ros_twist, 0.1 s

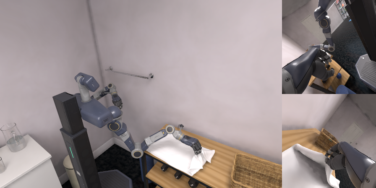R 375 -694 98, 3 -51 -86, 4 -86 52, 0, tips 19 44 122, 26 58 126, 4 55 125, -13 50 122, -27 51 109. L 352 73 215, -17 -29 -94, 47 81 -34, 26, tips 15 -26 124, 21 -67 125, 4 -67 126, -13 -67 122, -28 -70 109. Camera -544 -1021 999, 68 60 -42, 63 -78 -8

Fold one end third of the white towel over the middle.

right_twist: {linear: {x: -0.003, y: 0.108, z: -0.012}, angular: {x: -0.10, y: -0.02, z: -0.03}}
right_gripper: {position: 0.000}
right_thumb: {thumb_x: 0.000, thumb_y: 0.000, thumb_z: 0.000}
right_index: {index_x: 0.000, index_y: 0.000, index_z: 0.000}
right_middle: {middle_x: 0.000, middle_y: 0.000, middle_z: 0.000}
right_ring: {ring_x: 0.000, ring_y: 0.000, ring_z: 0.000}
right_little: {little_x: 0.000, little_y: 0.000, little_z: 0.000}
left_twist: {linear: {x: 0.000, y: 0.000, z: 0.000}, angular: {x: 0.00, y: 0.00, z: 0.00}}
left_gripper: {position: 0.026}
left_thumb: {thumb_x: 0.000, thumb_y: 0.000, thumb_z: 0.000}
left_index: {index_x: 0.000, index_y: 0.000, index_z: 0.000}
left_middle: {middle_x: 0.000, middle_y: 0.000, middle_z: 0.000}
left_ring: {ring_x: 0.000, ring_y: 0.000, ring_z: 0.000}
left_little: {little_x: 0.000, little_y: 0.000, little_z: 0.000}
